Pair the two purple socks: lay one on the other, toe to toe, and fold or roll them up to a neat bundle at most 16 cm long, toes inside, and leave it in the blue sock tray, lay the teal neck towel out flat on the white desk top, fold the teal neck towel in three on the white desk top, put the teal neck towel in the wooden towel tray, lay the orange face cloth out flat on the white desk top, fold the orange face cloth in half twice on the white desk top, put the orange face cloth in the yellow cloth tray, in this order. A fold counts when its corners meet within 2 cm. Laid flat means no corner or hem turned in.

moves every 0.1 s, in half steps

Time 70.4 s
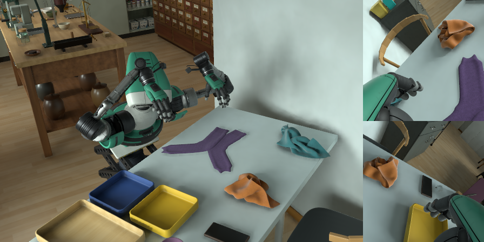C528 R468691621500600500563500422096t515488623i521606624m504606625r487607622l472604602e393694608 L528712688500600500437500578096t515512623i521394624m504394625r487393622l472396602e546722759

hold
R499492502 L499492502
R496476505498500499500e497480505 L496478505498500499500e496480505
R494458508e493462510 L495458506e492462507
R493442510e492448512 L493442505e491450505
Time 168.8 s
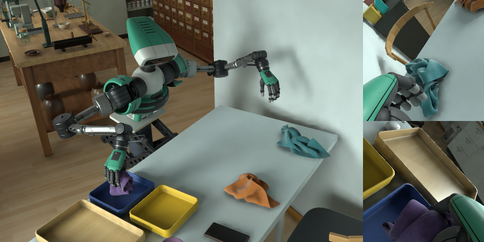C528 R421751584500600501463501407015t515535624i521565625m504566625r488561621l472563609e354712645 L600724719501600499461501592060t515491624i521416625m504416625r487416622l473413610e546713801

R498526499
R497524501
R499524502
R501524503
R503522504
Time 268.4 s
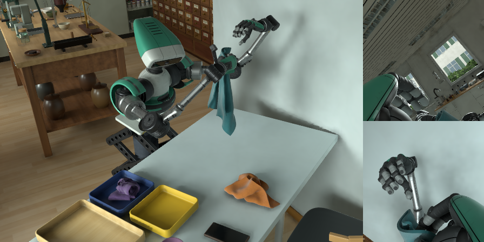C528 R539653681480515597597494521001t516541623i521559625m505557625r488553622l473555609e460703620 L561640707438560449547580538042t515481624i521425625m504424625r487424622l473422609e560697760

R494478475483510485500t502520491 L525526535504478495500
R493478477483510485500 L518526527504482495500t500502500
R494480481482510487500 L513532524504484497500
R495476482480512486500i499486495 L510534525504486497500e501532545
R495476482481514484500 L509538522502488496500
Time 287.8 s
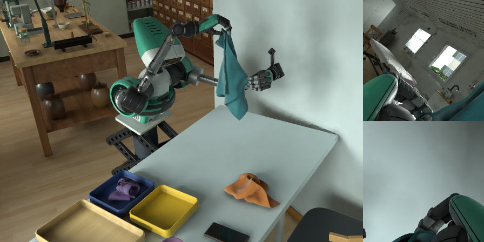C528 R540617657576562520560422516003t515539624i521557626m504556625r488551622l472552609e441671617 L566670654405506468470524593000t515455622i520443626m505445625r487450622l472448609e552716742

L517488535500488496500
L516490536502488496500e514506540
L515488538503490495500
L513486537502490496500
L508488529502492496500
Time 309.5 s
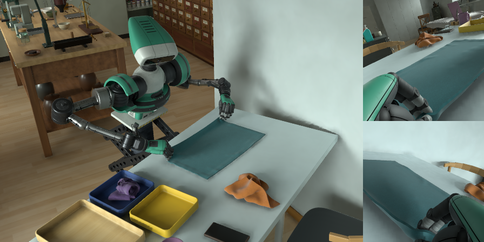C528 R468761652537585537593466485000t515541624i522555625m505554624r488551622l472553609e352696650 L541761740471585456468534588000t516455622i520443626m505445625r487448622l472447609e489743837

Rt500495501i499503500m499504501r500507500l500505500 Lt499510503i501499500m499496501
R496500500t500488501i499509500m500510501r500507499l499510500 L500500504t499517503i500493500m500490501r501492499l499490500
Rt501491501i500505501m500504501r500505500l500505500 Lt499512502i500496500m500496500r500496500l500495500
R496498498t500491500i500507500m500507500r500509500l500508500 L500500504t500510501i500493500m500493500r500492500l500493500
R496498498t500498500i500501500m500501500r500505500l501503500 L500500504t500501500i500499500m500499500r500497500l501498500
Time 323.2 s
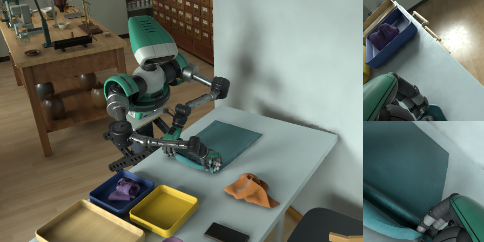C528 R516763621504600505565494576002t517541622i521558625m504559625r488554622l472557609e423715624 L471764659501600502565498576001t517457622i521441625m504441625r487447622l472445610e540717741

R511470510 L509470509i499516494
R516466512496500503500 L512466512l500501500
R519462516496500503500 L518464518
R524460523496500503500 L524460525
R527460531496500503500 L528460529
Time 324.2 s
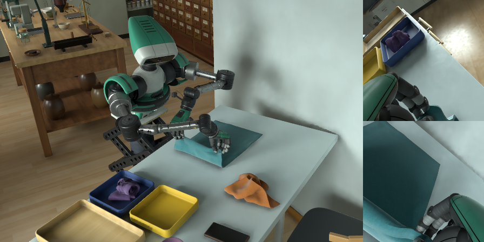C528 R528747632500600500565500576002t517541622i522558625m504559625r488554622l472556609e433708625 L482747671500600500565500576001t517457622i521441625m504441625r487447622l472446610e549711755

R534482536 L533484538
R535484537 L534488539e517490548
R534488536 L533492538
R522494524 L521494526
hold
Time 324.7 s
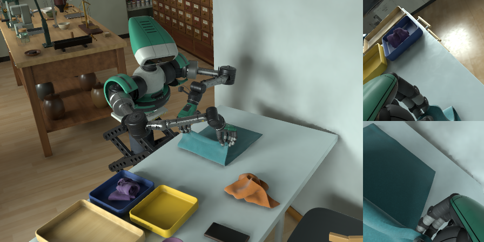C528 R536744641500600500565500576002t518541622i522558625m504559625r488554622l472556609e440707628 L490744680500600500565500576001t517457622i521441625m504441625r487447622l472446610e553709767

hold
R498500499500500500500
L500500500
hold
hold
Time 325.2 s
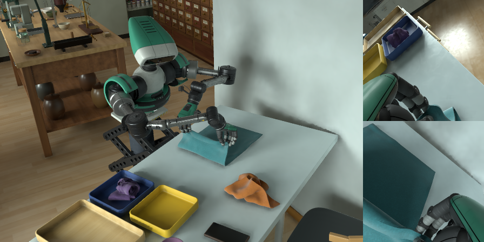C528 R536744641500600500565500576002t518541622i522558625m504559625r488554622l472556609e440707628 L490744680500600500566499576001t517457622i521441625m504441625r487447622l472446610e552709766

hold
hold
hold
hold
R511504514 L509504513
R522508528500498500500 L516508526500498500500
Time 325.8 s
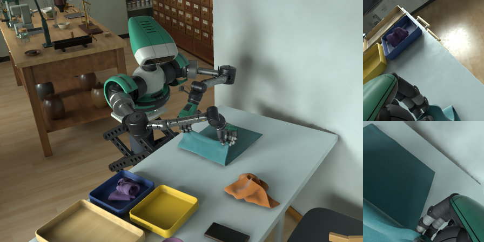C528 R537744642500600500565500576002t518541622i522558625m504559625r488554622l472556609e441707628 L491745682501600501565499576001t517457622i521441625m504441625r487447622l472446610e553709767

R528512538499496502500e531498515 L523510536500496500500
R529512536 L523512536
R528512534500498500500 L525512532500498500500
R525516530500498500500 L522514528500498500500
R524516527 L521514526500498500500
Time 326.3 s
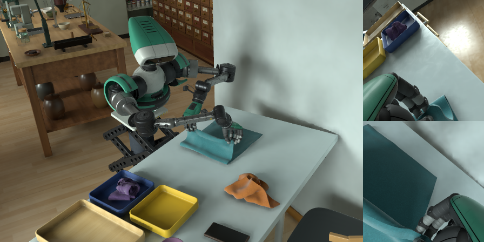C528 R544748651499600500563501577002t518541622i522558625m504559625r488554622l472556609e448707632 L497748690500600500564500577001t517457622i521441625m504441625r487447622l472446610e553711779

R523518527 L519516525
R520518523 L520518523
R518520522 L516520521
R518520522 L515522520
R518522522 L515522520
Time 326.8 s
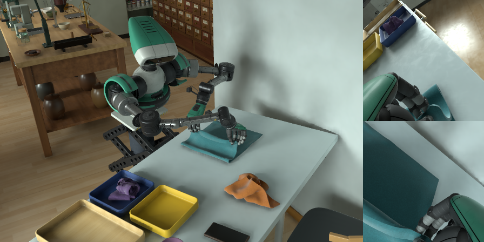C528 R549753657499600500563501577002t518541622i522558625m504559625r488554622l472556609e453709636 L502753695500600500563500577001t517457622i521441625m504441625r487447622l472446610e553712787

R519524520 L515526519
R516526517 L514526518
R515528516e514506513 L513528515
R512528512 L511526514
R509516509 L508518511
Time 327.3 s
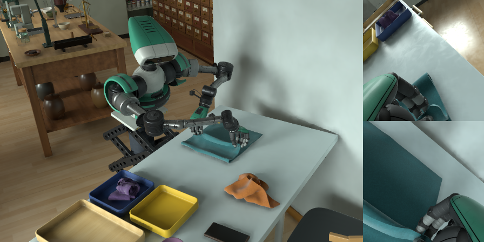C528 R553760661499600500563501577002t518541622i522558625m504559625r488554622l472556609e457711639 L505760699500600500563500577001t517457622i521441625m504441625r487447622l472446610e551714794

hold
R500500500 L500500500
hold
hold
R496490494501498498500 L491486491500498500500
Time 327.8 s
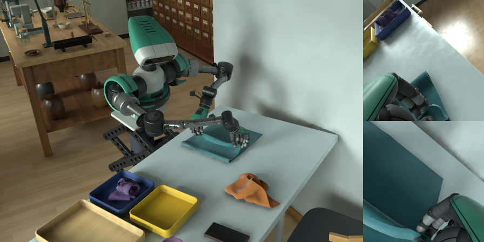C528 R553760661499600500563501577002t518541622i522558625m504559625r488554622l472556609e457712640 L505760699500600500563500577001t517457622i521441625m504441625r487447622l472446610e551714795

R490482488 L483472481
R486478487 L477466473e509488464
R486482489 L477470473m500509496
R488480488 L477474473499500502500
R486482487 L478476472
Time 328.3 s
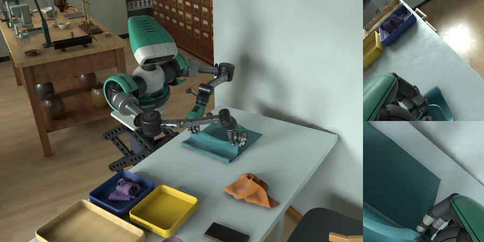C528 R550755658500600500563500578002t518541622i522558625m504559625r488554622l472556609e454710637 L500753693500600500563500578001t517457622i521441625m503441625r487447622l472446610e553712786

R489480486 L477476469
R487480485 L478476472
R490484488 L482480478
R492490494 L486486487
R498498499
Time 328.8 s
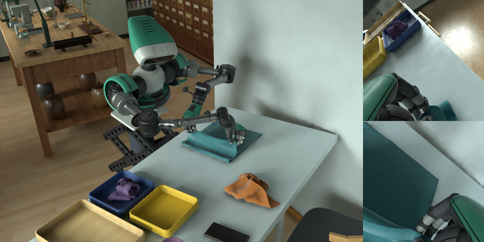C528 R547752655500600500563500578002t518541622i522558625m504559625r488554622l472556609e452709635 L496749687499600500563500578001t517457622i521441625m503441625r487447622l472446610e553712777

R502502501 L500504500
R506510505 L505514507
R508514511 L508522511
R512520517 L512528517
R515524519 L515536523
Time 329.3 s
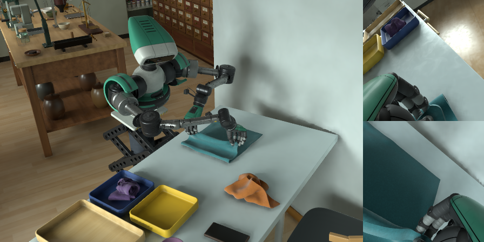C528 R549755657500600500563500578002t518541622i522558625m504559625r488554622l472556609e453710636 L498753689499600500563500578001t517457622i521441625m503441625r487447622l472446610e553713780

R518532522 L522544528
R518534522 L525546530
R512522517 L517530519
L506512510e501496512
R500498500e500494496
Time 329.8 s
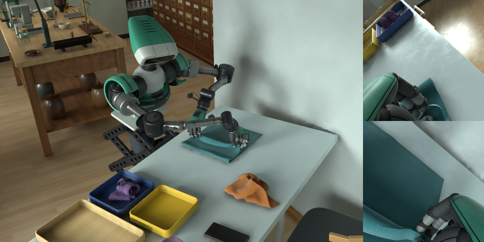C528 R552761661500600500563500578002t518541622i522558625m504559625r488554622l472556609e457713639 L502761694499600500563501578001t517457622i521441625m503441625r487447622l472446610e552715788

hold
hold
hold
R492486489 L495484493
R482470478 L487470485
R476460471 L483462481499500497500
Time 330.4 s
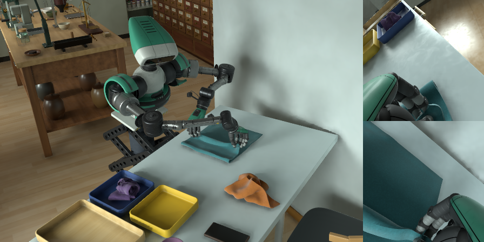C528 R551758659500600500563500578002t518541622i522558625m504559625r488554622l472556609e455711637 L501758693499600500563501578001t517457622i521441625m503441625r487447622l472446610e552714786

R476462471 L480464481
R479464474 L483464481
R478466476 L483464481
R477468473 L483466481
R477468473500500500500 L479468479
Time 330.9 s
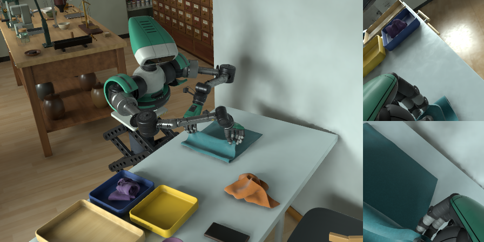C528 R545749652500600500563500578002t518541622i522558625m504559625r488554622l472556609e450708633 L496749688500600500563500578001t517457622i521441625m503441625r487447622l472446610e553712778

R476468475 L479468479
R476470475 L479468479
R476474473e479484488 L479470479
R477478473 L480472477
R477478473 L479474479
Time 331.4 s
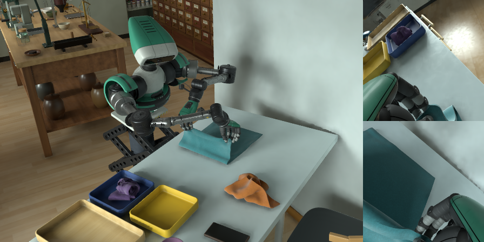C528 R539742646501600500563500578002t518541622i522558625m504559625r488554622l472556609e444705630 L491742682500600500563500578001t517457622i521441625m503441625r487447622l472446610e553709769

R477480473 L479476479
R477478473 L479476479
R479480474 L480478477
R485486484 L487484485
Le499488493
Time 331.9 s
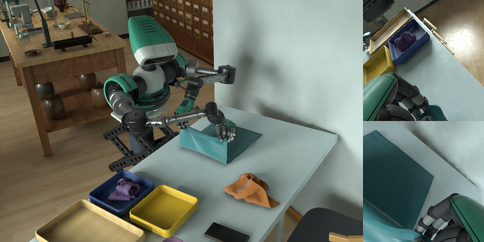C528 R535738640501600500563499578002t518541622i522558625m504559625r488554622l472556609e440704628 L487737677500600500563500578001t517457622i521441625m503441625r487447622l472446610e551706761

hold
hold
R500500500
hold
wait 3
R510512512 L506514510
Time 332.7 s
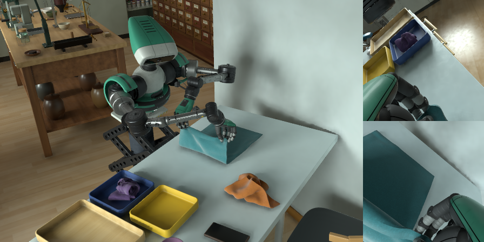C528 R534738639500600500563500578002t518541622i522558625m504559625r488554622l472556609e440704628 L487736677500600500563500578001t517457622i521441625m503441625r487447622l472446610e552705761

R520526523 L515530519
R525534530 L520538523
R526532528 L520534523
R523530527 L518532522
R523528527 L518532522
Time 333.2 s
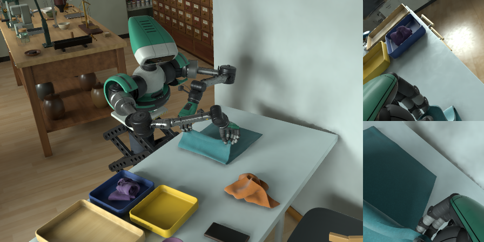C528 R540745646500600500563500578002t518541622i522558625m504559625r488554622l472556609e445707630 L491745682500600500563500578001t517457622i521441625m503441625r487447622l472446610e553710769

R522524524e518502509 L518530522
R522524524 L520528523502500501500
R520524523 L518526522
R519522525 L516522521
R517522524 L515522519
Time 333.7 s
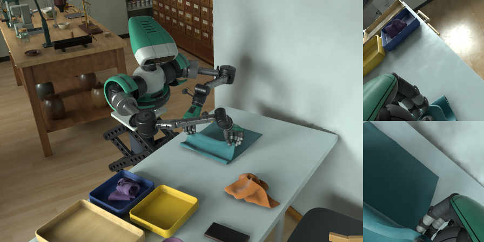C528 R545752652500600500563500578002t518541622i522558625m504559625r488554622l472556609e450709633 L496752687500600500563500578001t517457622i521441625m503441625r487447622l472446610e553713777

R519520525 L517522519
R519520520 L515522519
R518520518 L515520519
R516518517 L514520518
R515518519 L513518515
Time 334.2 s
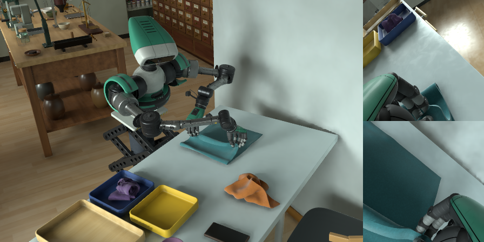C528 R549756656500600500563500578002t518541622i522558625m504559625r488554622l472556609e454711637 L500757691500600500563500578001t517457622i521441625m503441625r487447622l472446610e553715784

R514516518 L511518514
R512518517 L506516514
L504510511
R503504504
hold
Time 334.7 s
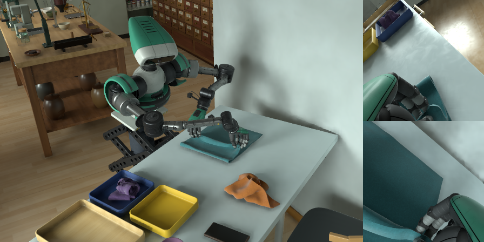C528 R552760660500600500563500578002t518541622i522558625m504559625r488554622l472556609e456712639 L502760694500600500563500578001t517457622i521441625m503441625r487447622l472446610e552716788

L498500499
hold
Rt501521491
R501500503t500520492i498488496 L501500503t500484493i499514495m501507497
R503502504t500519492 L503502504t500487495i499512496r500501500
R504504506t500515494i499489497m500494498l500501500 L503502504t500489496i499511497m501505498r501500500l500499500
R504504506t499505498i500494498m500497499r500503500l500503500 L502502505t499497499i500506498m501503499r500497500l500496500
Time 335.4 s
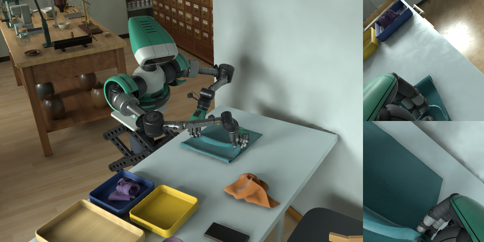C528 R553760660500600500563500578002t517541623i521558625m504559625r488554622l472556609e457713639 L502761695500600500563500578002t517458622i521441626m503441626r487447622l472446610e552716789

R504502506t498494501i500501500m500502500r500507500l500506500 L502502505t498508501i500499499m501498499r500492500l499492500e500492509
R504500506t498494502i500501500m499500500r500505500 L504500506497500501500t498507502i500500499m501501500r500495500l500495500
R504500506t497488502i500507500m500505500r500508500l500507500 L505498504t498512502i500494500m500495499r500491500l500494500
R504502506t498493501i500502500m500501500r500502500l500502500 L504500506500500500500t499507501i500497500m500498499r500497500
R505500504t499492500i500506500m500506500r500506500l500507500 L505500504t499509500i500493500m500493499r500492500l501493500
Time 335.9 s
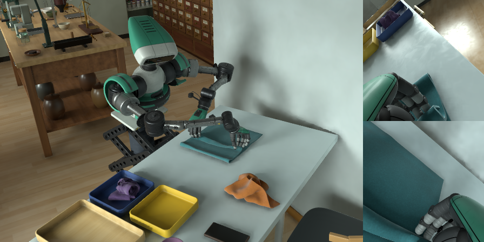C528 R553761662500600500563500578017t515531625i521563625m504562625r488563622l472564609e458713640 L503761696499600499563501578017t515469625i521438625m504438625r487438622l472437610e552715791

R505498504t500498500i500502500m500502500r500502500l500503500 L505500504t500502500i500497500m500498500r500498500l500497500
R504498506t501496500i500505500m500505500r500506500l500507500 L504498506t500504500i500495501m500495501r500494500l500493500
R504498506t501499500i500502500m500502500r500502500l500501500 L504498506t501500500i500498501m500498501r500498500l500497500
R505498507t500495500i500505500m500506500r500506500l500506500 L505498507t501506500i500494500m500493500r500493500l500492500
R507498508t500499500i500503500m500503500r500502500l500501500 L507500508t500502500i500497500m500497500r500497500l500498500
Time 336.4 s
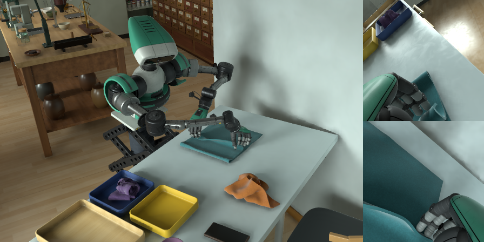C528 R555761663500600500563500578026t515527625i521567625m504567625r488568622l472569609e459713641 L504761697500600500563500578027t515474625i521432626m504432625r487432622l472430610e551714793

R510494512t500495500i500505500m500505500r500505500l500506500 L508496511t500505500i500495500m500496500r500495500l500496500
R513490515t500499500i500501500m500501500r500501500l501500500 L509490513t500501500i500499500m500500501r500500499l500500499
R515482520t500494500i500505500m500505500r500505500l500506500 L514482518t500506500i500495500m500495500r500495500l500494500
R514476522t500491500i500508500m500508500r500508500l500509500 L516476521t500508500i500492500m500492500r500492500l500491500
R514468522i500508500r500508500 L524470525l500492500
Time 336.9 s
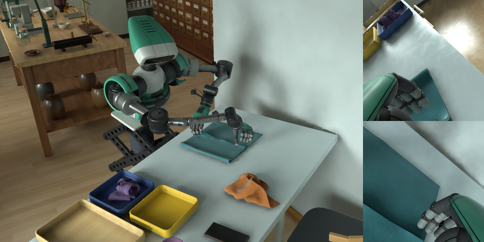C528 R558758667500600500563500578039t515520625i521574625m504574625r488575622l472577610e462711644 L507758701500600500563500578041t515481625i521425626m504425626r487425622l472422610e551712798

R511462523t500500499i500499500m500499500r500499500l500499500 L529464527t500499500i500501500m500501500r500501500l500501500
R508456524t500498500i500501500m500501500r500501500l500500499e511472505 L536460531t500501500i500499500m500499500r500499500l500500499
R506450525t500501500i500499500m500499500r500499500l500499500 L542456533t500499500i500501500m500501500r500501500l500501500
R504444524t500499500i500502500r500502500 L544450537t500501500
R503438526 L547446541
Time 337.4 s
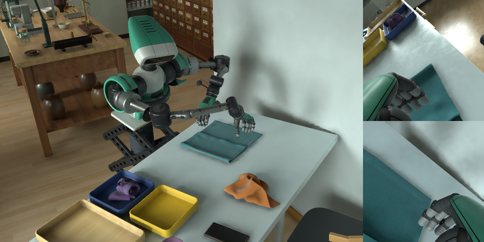C528 R560747673500600500563500578046t515516625i521577625m504577625r488578622l472580609e465705646 L516748709500600499563501578046t515483625i521422626m504423626r487422622l472420609e548707808

R502452519 L535458533
R499474511 L517478515
R499496502499500502500
L499500497
hold
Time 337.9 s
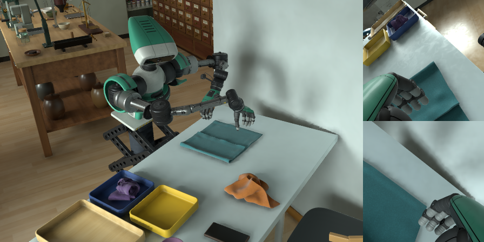C528 R560741675500600500563501578046t515517624i521577625m504577625r488578622l472580610e466702646 L521742713500600500563501578046t515483625i521423626m504423626r487422622l472420609e546705812

R499498502 L499500502
hold
hold
R500498500
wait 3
R488498501501500498500 L530496530
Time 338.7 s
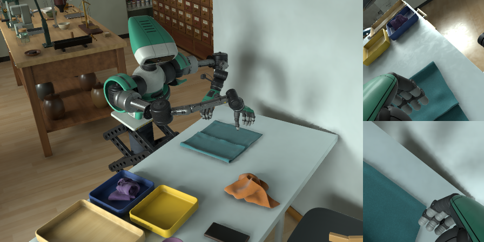C528 R560740676500600500563501578046t515517624i521577625m504577625r488578622l472580610e466702647 L521742713500600500563500578046t515483625i521423626m504423626r487422622l472420609e546705812

R476498504 L559494557
R466498506 L575494570
R464498509 L573496560
R463498511 L572498548
R464498514e473498473 L568498535499500502500
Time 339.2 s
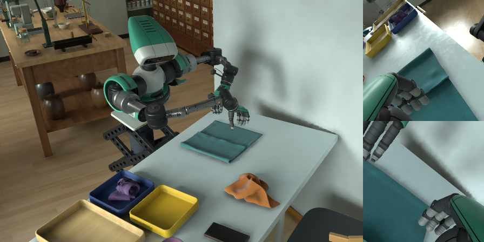C528 R553740677501600500563500578046t515517624i521577625m504577625r488578622l472580610e459704640 L537742727500600499563501578046t515483625i521423626m504423626r487422622l472420609e539701825

R464500518 L558498522
R464500525 L552498507
R457500533 L547498490
R451500541 L544502477500500500500e523504467
R445504549 L551504465
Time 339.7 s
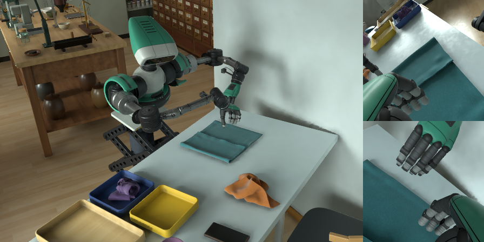C528 R543740684501600500563500578046t515517624i521577625m504577625r488578622l472580610e452704635 L551742727498600499563502578046t515483625i521423626m504423626r487422622l472420609e541702822

R439504557499500502500 L560504458498500499500
R434510563 L567508454497500501500
R435506564498500504500e483494485 L571508450
R441506562 L568508451e530510433
R450508558 L563508453498500499500
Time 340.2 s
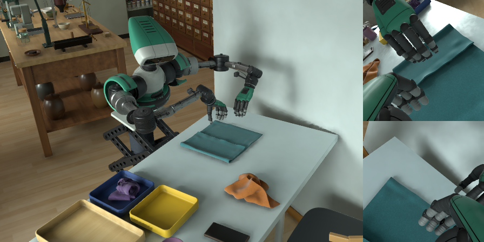C528 R528742699499600498563502578046t515517624i521577625m504577625r488578622l472580610e447703631 L567744716497600498563504578046t515483625i521423626m504423626r487422622l472420609e549707807

R459508551499500502500 L555506460498500499500
R470514548 L543512465497500501500
R484516543 L536514471
R496516540499498502500 L530516475
R508518544 L524518478498500499500
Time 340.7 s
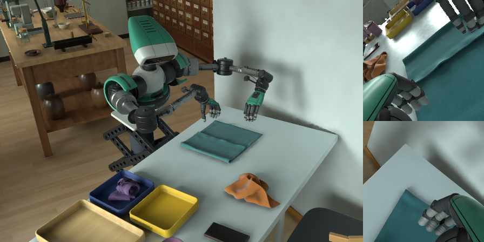C528 R521745711498600498563503578046t515517624i521577625m504577625r488578622l472580610e449703633 L578746707496600496563506578046t515483625i521423626m504423626r487422622l472420609e552708794

R514522549499500502500 L521518479497500501500
R519528558e546502533 L521520479
R524530565 L519522480
R532532567498500499500 L516526481498500499500e502504477
R538532568 L512528484497500501500
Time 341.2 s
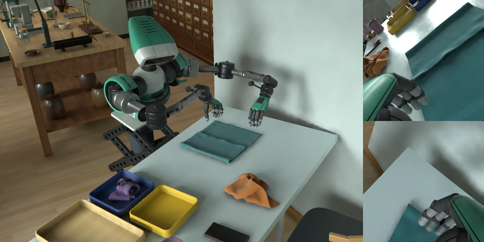C528 R527752725497600497563505578046t515517624i521577625m504577625r488578622l472580610e461704642 L583752702495600495563507577046t515483625i521423626m504423626r487422622l472420609e553710787

R544534570 L506528487
R542534569 L500530491
R529522545 L499518493
R511510519
L498498499
